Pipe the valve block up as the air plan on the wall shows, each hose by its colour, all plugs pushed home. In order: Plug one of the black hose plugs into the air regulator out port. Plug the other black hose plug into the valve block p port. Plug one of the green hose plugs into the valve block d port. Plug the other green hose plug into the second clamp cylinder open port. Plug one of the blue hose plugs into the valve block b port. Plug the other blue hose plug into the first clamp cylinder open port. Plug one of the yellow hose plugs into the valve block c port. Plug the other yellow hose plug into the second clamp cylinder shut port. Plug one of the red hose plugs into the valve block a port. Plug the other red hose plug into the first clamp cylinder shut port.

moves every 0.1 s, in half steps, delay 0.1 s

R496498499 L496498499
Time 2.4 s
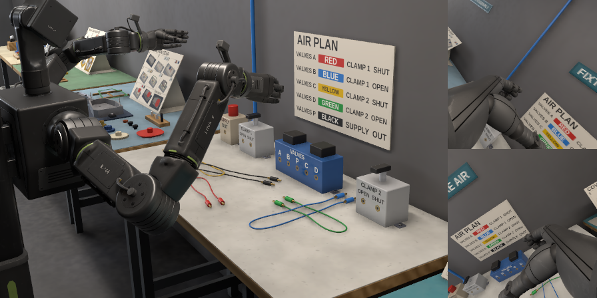C519 R516570578493533594599510504080t513490603i518589604m503590605r489590602l476588586e459607495 L466555692599512491491506401080t513510603i518411604m503411605r489410602l476412586e362569716

R496494499 L496496499
R496484499e500484500 L496486499e502488500
R498470501e500470500 L498470501e500472500
R498454501e500454500 L498454501e500456500
R496442501e502442500 L496442501e502446499
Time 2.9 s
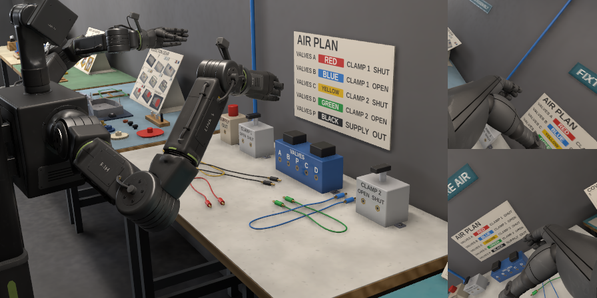C519 R516567578493533594599510504080t513490603i518589604m503590605r489590602l476588586e459603495 L466552692599512491491506401080t513510603i518411604m503411605r489410602l476412586e362565716

R496432499e502434499 L496432499e502440499
R496434499e502436500 L496434499e502442499
R498440500e502440500 L496440499e502444500
R498440501e500440500 L498442500e502444500
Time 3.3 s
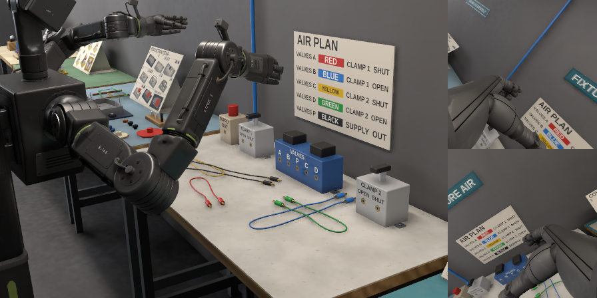C519 R516557578493533594599510504080t513490603i518589604m503590605r489590602l476588586e459592495 L466541692599512491491506401080t513510603i518411604m503411605r489410602l476412586e362555715

R498442501e500442500 L498444501e500444500
R496444501e500444500 L496444501e500446500
R496446499e500448500 L496446501e500448500
R496446499e500446500 L496446499e500448500
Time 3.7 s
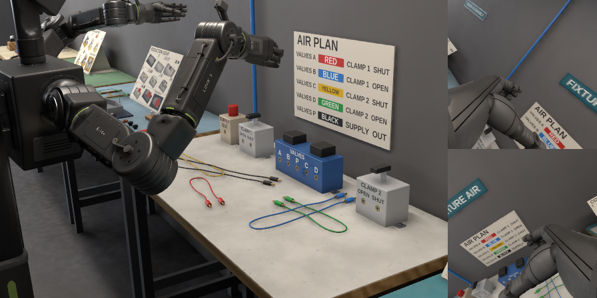C519 R516547578493533594599510504080t513490603i518589604m503590605r489590602l476588586e459583495 L466532692599512491491506401080t513510603i518411604m503411605r489410602l476412586e362546715

R496446499e500446500 L496448499e502448500
R496444499e500444500 L496444499e502446500
R496448501e498446500 L496448499e500446500
R496456501e498454500 L496456501e500450502
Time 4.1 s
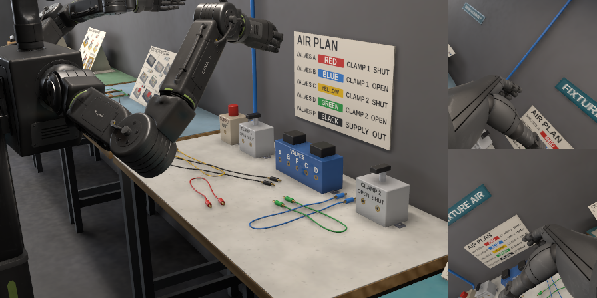C519 R516538578493533594599510504080t513490603i518589604m503590605r489590602l476588586e459574495 L466523692599512491491506401080t513510603i518411604m503411605r489410602l476412586e362537715

R496470501 L496472501e500466502
hold
hold
hold
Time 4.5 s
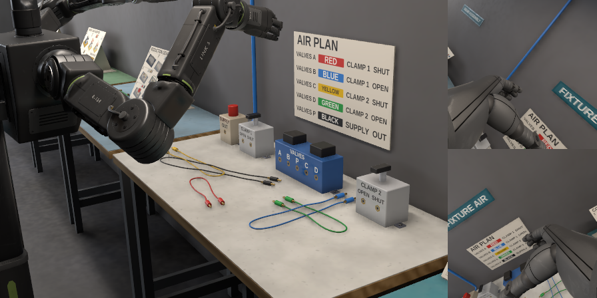C519 R516534578493533594599510504080t513490603i518589604m503590605r489590602l476588586e459570495 L466519692599512491491506401080t513510603i518411604m503411605r489410602l476412586e362533716

R498498500
hold
L496496499
hold
Lr500501500
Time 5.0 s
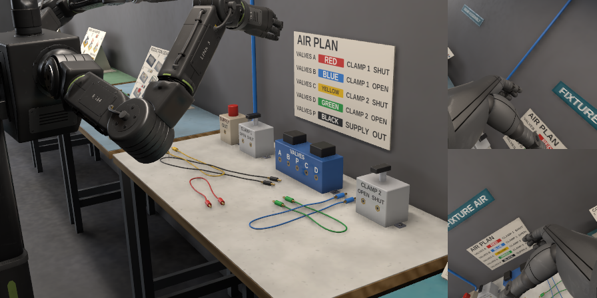C519 R516534578493533594599510504080t513490603i518589604m503590605r489590602l476588586e459570495 L466519692599512491491506401080t513510603i518411604m503411605r489410602l476412586e362533716

Li501500500m501500500r500517501l501507503
Li502500500r501544490l503531505
Lm502500500r502552464l506551488
Lr502535457l505544464
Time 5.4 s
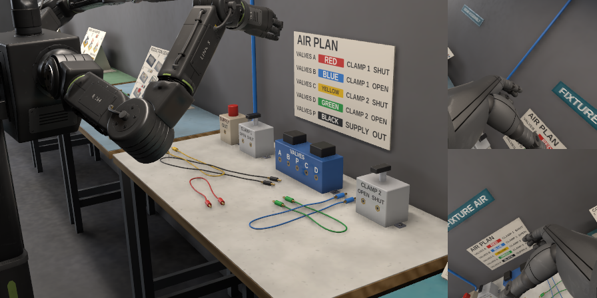C519 R516534578493533594599510504080t513490603i518589604m503590605r489590602l476588586e459570495 L466518692599512491491506401080t513510603i519411604m504411605r490444598l478435591e362533716

Ll504520461
Ll500502478
Ll500499493
R494502499498500500500 L496506499500500502500t500498501i500505501m500503500r500499496l500500498
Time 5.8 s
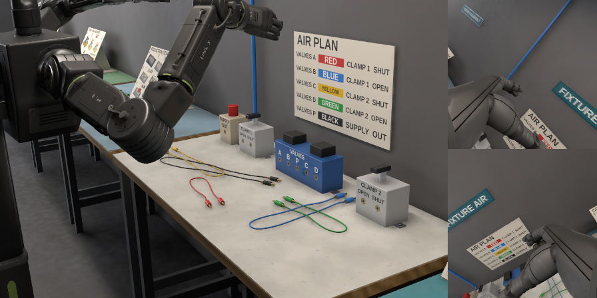C519 R516534578493533594599510504080t513490603i518589604m503590605r489590602l476588586e459570495 L466518692599512491491506401080t513511603i520411604m506411605r492467559l482467552e362533716

R489528495485502494500 L498542491501504513500t500492501i500511501m500508500
R484558490469502491500 L500584484502508525500t500489501i500514501m500512500
R478586487460502486500 L501616480504510536500t500488500i500512500m500512500e503518505
R475602484458502486500 L499630477503510540500t500488500i500511500m500512500e507518504
